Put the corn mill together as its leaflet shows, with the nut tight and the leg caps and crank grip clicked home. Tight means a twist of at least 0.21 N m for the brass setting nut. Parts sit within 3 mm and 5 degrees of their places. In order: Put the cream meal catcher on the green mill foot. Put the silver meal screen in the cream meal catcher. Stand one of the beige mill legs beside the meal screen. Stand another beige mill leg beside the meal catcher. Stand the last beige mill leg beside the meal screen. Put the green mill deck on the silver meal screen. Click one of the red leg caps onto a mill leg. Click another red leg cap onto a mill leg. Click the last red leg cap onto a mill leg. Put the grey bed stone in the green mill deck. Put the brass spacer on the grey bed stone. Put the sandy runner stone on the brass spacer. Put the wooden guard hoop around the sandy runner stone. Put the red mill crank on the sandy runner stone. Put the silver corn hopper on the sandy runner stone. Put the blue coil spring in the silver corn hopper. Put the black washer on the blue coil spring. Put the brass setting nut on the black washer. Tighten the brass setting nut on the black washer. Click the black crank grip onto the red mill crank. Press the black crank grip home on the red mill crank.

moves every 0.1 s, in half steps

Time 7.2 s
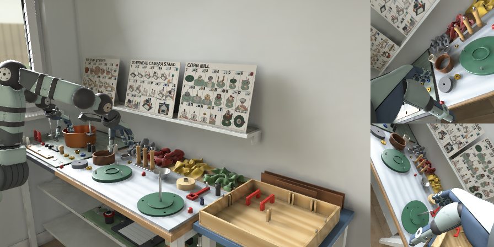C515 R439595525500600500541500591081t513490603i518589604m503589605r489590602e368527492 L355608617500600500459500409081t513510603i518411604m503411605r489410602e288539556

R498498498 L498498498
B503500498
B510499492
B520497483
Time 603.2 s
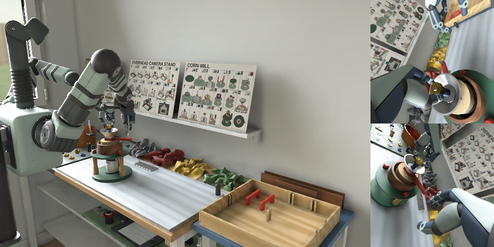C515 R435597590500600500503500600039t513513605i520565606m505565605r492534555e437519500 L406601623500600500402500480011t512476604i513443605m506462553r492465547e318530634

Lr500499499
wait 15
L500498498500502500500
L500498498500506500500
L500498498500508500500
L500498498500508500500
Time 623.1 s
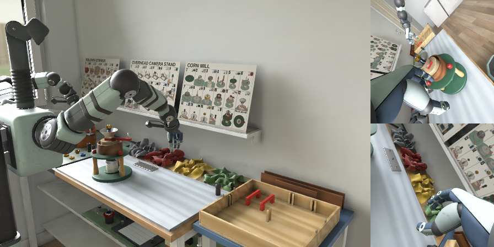C515 R489616576500600500536500593044t512511605i520567605m505568605r492534555e452535495 L367604641501600500410500544036t513494604i513427606m505464562r492466555e281552638

R581526477502516498500t500499500i500501500 L433558525500480502500t500502500i500498500e449588498
R583526474500516500500 L435560525500480502500e454588491
R585524474500516500500m500501500 L437554526500482500500t500502500
R587530476500518500500 L445548525500484500500
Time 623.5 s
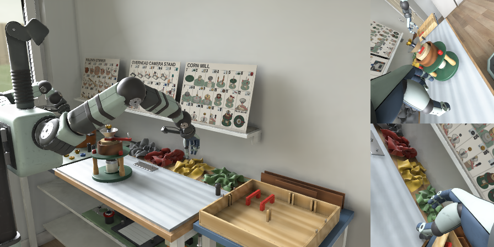C515 R507621571500600500547500588045t512510605i520568605m505568605r492534555e456541498 L354616647501600500405501531039t513496604i513425606m505464562r492466555e270572636

R582536479500516500500 L457538521500486502500i500499500
R578546479500510498500 L466530514500488502500
R573552478 L475520508502492502500
R569554478 L487510504e493506493
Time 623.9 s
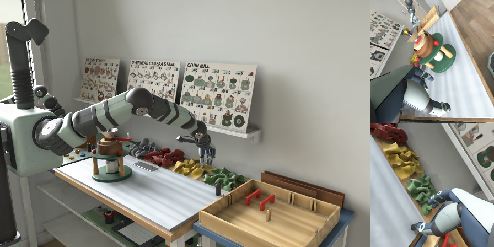C515 R523631567500600500552500585045t512510605i520568605m505569605r492534555e461550503 L347622650500600500403500524040t513497604i513425606m505464562r492466555e266582633

R565554479
R552552483
R539550488 L498498498
R521542492
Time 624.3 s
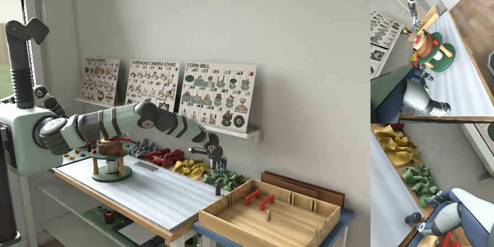C515 R533642564500600500552500585045t512510605i520568605m505569605r492534555e465562509 L347622650499600501403499524040t513497604i513425606m505464562r492466555e266581633

R506532497
R498516498
hold
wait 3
R498498500
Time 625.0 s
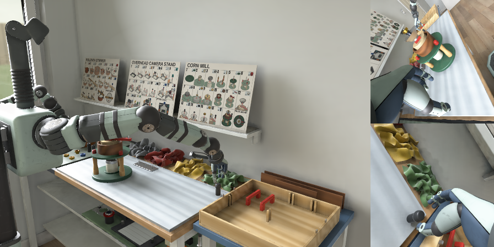C515 R534645564500600500552500585045t512510605i520568605m505569605r492534555e466566510 L347622650499600501403499524040t513497604i513425606m505464562r492466555e266581633

R496498501
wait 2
R498498498
hold
R498500498
R498504498
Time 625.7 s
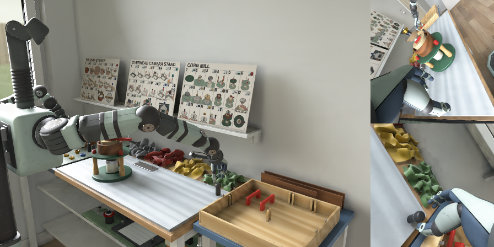C515 R533646564500600500552500585045t512510605i520568605m505569605r492534555e466566510 L347622650499600501403499524040t513497604i513425606m505464562r492466555e266581633

R497510496
R499516496
R499522494t500501500i500499500m500499500
R497524496
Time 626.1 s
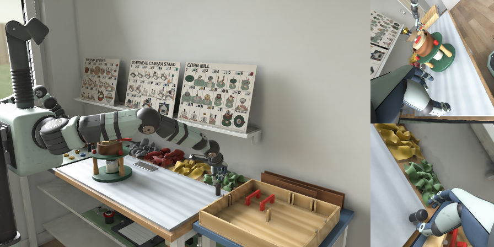C515 R534649564500600500552500585045t512510605i520568605m505569605r492534555e466568510 L347622650499600501403499524040t513497604i513425606m505464562r492466555e266581633

R497528496t500502500i500498500
R500528498t500503500m500499500
R500528498t501507500i499497500m500497500r500500499
R498520500t501500500i500499500m501500500r500501500
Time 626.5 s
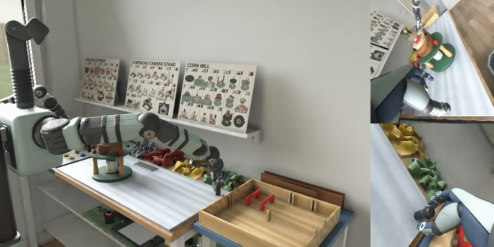C515 R534655563500600500552500585040t513514605i520566606m505567605r492534555e467573511 L347622650499600501403499524040t513497604i513425606m505464562r492466555e266581633

R498514500t500499500m500499500r500500501
Rr500500501
Rm500499500
R498498498
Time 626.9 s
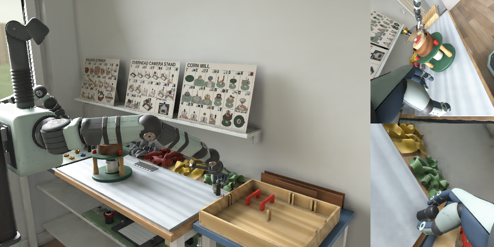C515 R534657564500600500552500585040t513513605i520565606m505566605r492534556e467574512 L347622650499600501403499524040t513497604i513425606m505464562r492466555e266581633

hold
Rt500502500i500498500m500499500
Rt500505500i500494500m500495500
hold
Rt500505500i500494500m500495500
Rt500505500i500494500m500495500
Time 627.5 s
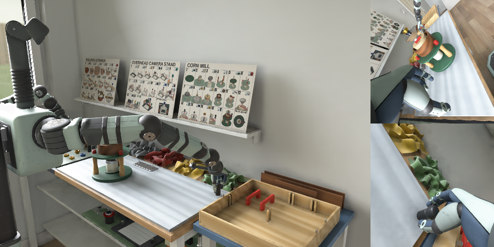C515 R534657564500600500552500585030t513517605i520560606m505561605r492534556e467574512 L347622650499600501403499524040t513497604i513425606m505464562r492466555e266581633

Ri500494500m500495500
Rt500504500i500494500m500495500
Rt500505500i500494500m500495500
Rt500505500i500494500m500495500
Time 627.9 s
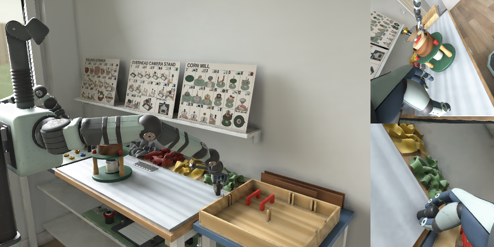C515 R534657564500600500552500585019t513522605i520553606m505555605r492534556e467574512 L347622650499600501403499524040t513497604i513425606m505464562r492466555e266581633

Rt500505500i500494500m500495500
Rt499500500i499498500m500495500
Rt500508498i499495498m500497499r500500499
Rt501516495i498493497m499495497r500500497
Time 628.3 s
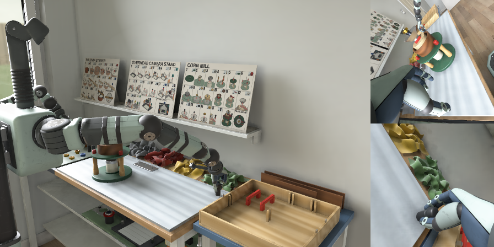C515 R534657564500600500552500585015t512523605i520549606m506552606r492534556e467574512 L347622650499600501403499524040t513497604i513425606m505464562r492466555e266581633

Rt503523492i498490496m499493496
Rm499492496
Ri498489496m500490496r500500498
Rr500500498
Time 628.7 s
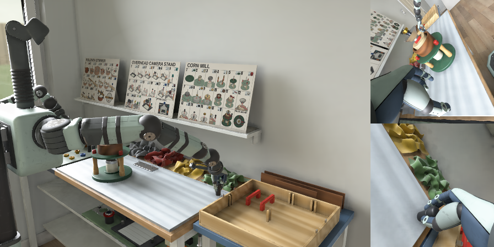C515 R534657564500600500552500585012t513526604i520549606m505552605r492534553e467574512 L347622650499600501403499524040t513497604i513425606m505464562r492466555e266581633

Rt502520493r500500498
hold
Rr500500498
R498494498
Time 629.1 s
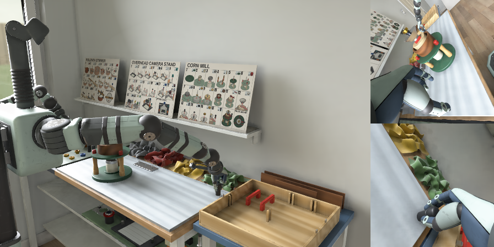C515 R534657564500600500552500585012t512526604i520549606m506552605r492534551e467574512 L347622650499600501403499524040t513497604i513425606m505464562r492466555e266581633

R498486498
R498476498t503520493r500501498
R498470498
R496468499
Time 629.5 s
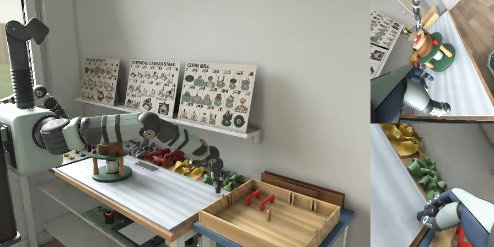C515 R534653564500600500552500585012t513525604i520549606m506552605r492535548e467571511 L347622650499600501403499524040t513497604i513425606m505464562r492466555e266581633

R494464501
R492452501r500501499
R488438502
R477424508e489446482
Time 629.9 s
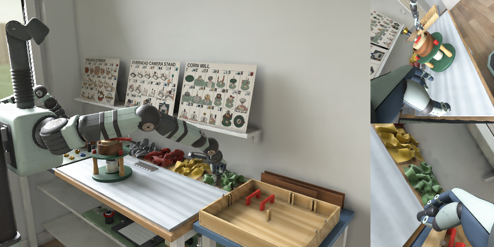C515 R532644564500600500552500585012t513525604i520549606m506552605r492536547e466564509 L347622650499600501403499524040t513497604i513425606m505464562r492466555e266581633

R462416518
R444424527500500502500
R429436534
R423450537
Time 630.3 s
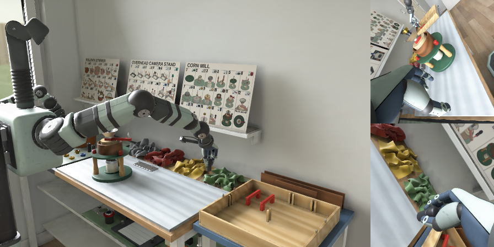C515 R522629570500600500552500585012t513525604i520549606m506552605r492536547e462550505 L347622650499600501403499524040t513497604i513425606m505464562r492466555e266581633

R422454541
R422458541500500500500
R422456541
R417454540
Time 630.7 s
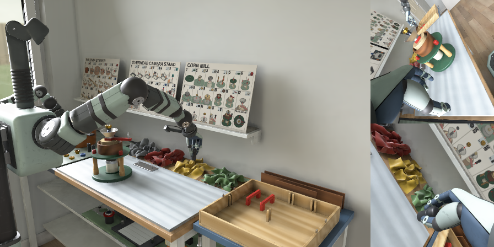C515 R506620578500600500552500585012t513525604i520549605m506552605r492536547e457540505 L347622650499600501403499524040t513497604i513425606m505464562r492466555e266581633

R417452536
R419454538e475466510
R423454539
R423456539
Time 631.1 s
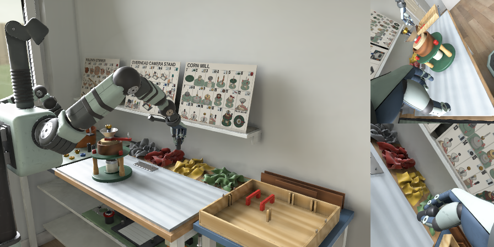C515 R489611587500600500552500585012t513525604i520549605m506552605r492536547e451532506 L347622650499600501403499524040t513497604i513425606m505464562r492466555e266581633

R421454539
R421454539
R421454539
R419456540
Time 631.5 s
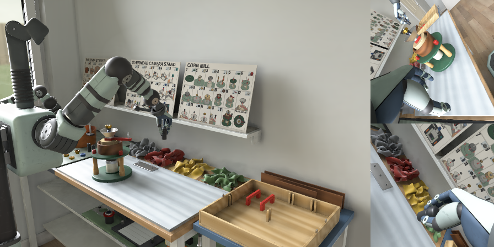C515 R473601596500600500552500585012t513526604i520549605m506552605r492536547e443525511 L347622650499600501403499524040t513497604i513425606m505464562r492466555e266581633

R421456539
R419460540
R419464540
R418476542
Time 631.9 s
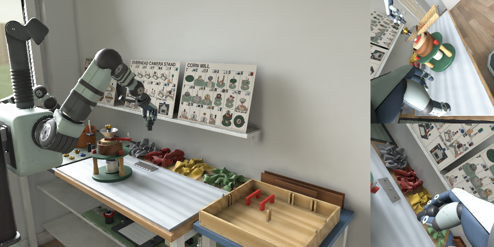C515 R456593605500600500552500585012t513526604i520549605m506552605r492536547e434519518 L347622650499600501403499524040t513497604i513425606m505464562r492466555e266581633

R416486544
R414498544e464494553
R416504544e464498554
R427506538e468500550
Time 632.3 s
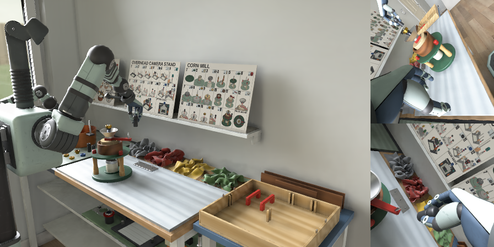C515 R438592615500600500552500585012t513526604i520549605m506552605r492536547e426517528 L347622650499600501403499524040t513497604i513425606m505464562r492466555e266581633

R442508528
R466518514
R488524504
R500522498
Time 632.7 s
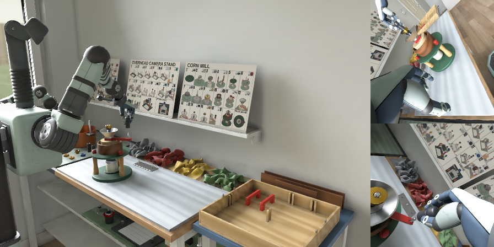C515 R430596619500600500552500585012t513526604i520548605m506552605r492536547e423517534 L347622650499600501403499524040t513497604i513425606m505464562r492466555e266581633

R501516496
R499510496
R499506496
hold
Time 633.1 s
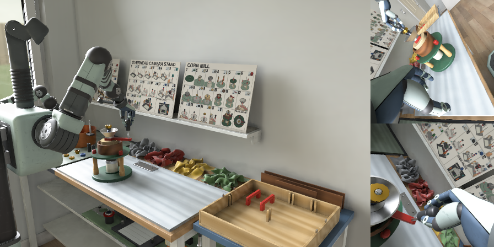C515 R430598619500600500552500585012t513526604i520548605m506552605r492536547e423518535 L347622650499600501403499524040t513497604i513425606m505464562r492466555e266581633

hold
R502500498
hold
hold
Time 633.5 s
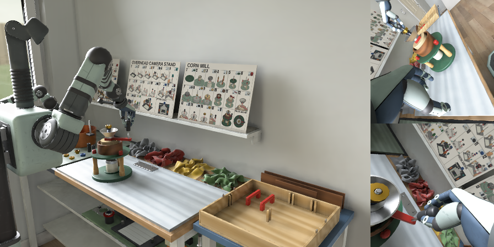C515 R431599619500600500552500585012t513526604i520548605m506552605r492536547e423518535 L347622650499600501403499524040t513497604i513425606m505464562r492466555e266581633

R501500494
R503502493
R503504493
R501504496
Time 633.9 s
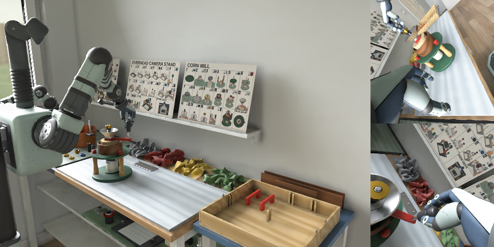C515 R431600619500600500552500585012t513526604i520548605m506552605r492536547e424518535 L347622650499600501403499524040t513497604i513425606m505464562r492466555e266581633

hold
Rt504520493m499490495
hold
hold
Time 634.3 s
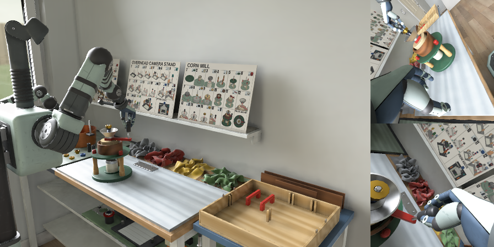C515 R431600619500600500552500585012t514525604i520549605m505551605r492536547e424518535 L347622650499600501403499524040t513497604i513425606m505464562r492466555e266581633

hold
hold
R501500494
hold
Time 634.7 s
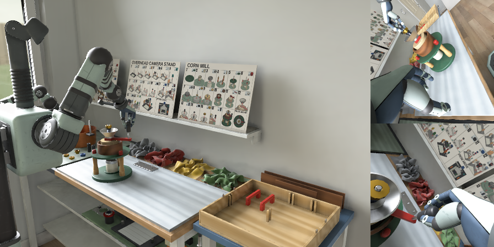C515 R431600618500600500552500585012t514526604i520549605m505551604r492536547e424518535 L347622650499600501403499524040t513497604i513425606m505464562r492466555e266581633

R501498496t501520493i498490496
hold
hold
R500500498
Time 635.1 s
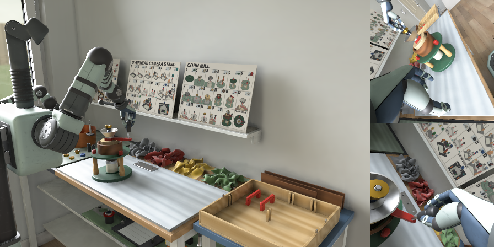C515 R431600618500600500552500585012t514526604i521548605m505551604r492536547e424518535 L347622650499600501403499524040t513497604i513425606m505464562r492466555e266581633

R498502498
R498504498
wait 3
R499500496
hold
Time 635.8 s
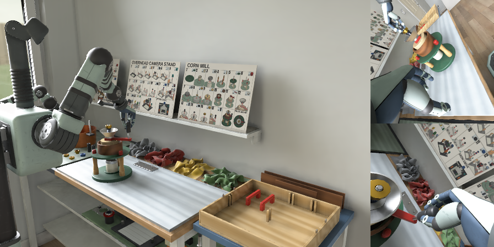C515 R431601619500600500552500585012t514526604i521548605m505551604r492536547e424519536 L347622650499600501403499524040t513497604i513425606m505464562r492466555e266581633

R499500496
R499502496t500520493
hold
R499504496
